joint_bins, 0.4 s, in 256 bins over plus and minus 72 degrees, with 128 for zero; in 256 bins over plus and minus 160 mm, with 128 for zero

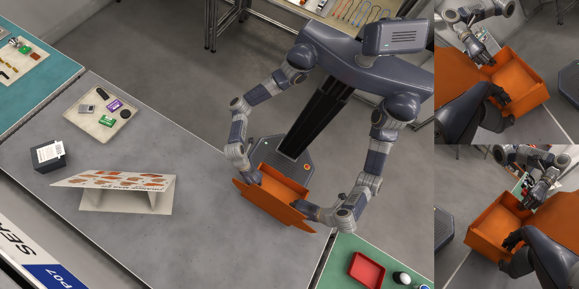R joints 34 52 -54 76 75 -91 -63, 508 -126 69, 0 0 -100, 2 100 0, 20, tips 15 29 124, 24 63 126, 6 65 125, -10 40 66, -22 39 59. L joints 27 47 -41 74 67 -98 -67, 512 124 67, 0 0 -100, 1 100 0, 20, tips 15 -30 124, 24 -65 125, 6 -64 125, -10 -40 66, -21 -39 60. Torso joints 600. Base. Camera 925 -118 1183, -39 -19 -90, -55 84 5

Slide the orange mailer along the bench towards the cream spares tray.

128 128 128 128 128 128 128 17 128 132 128 128 121 127 128 122 128 128 128 128 128 128 128 128 128 128 128 128 128 128 16 128 123 128 128 134 128 128 135 128 128 128 128 128 128 128 128 128 128 128
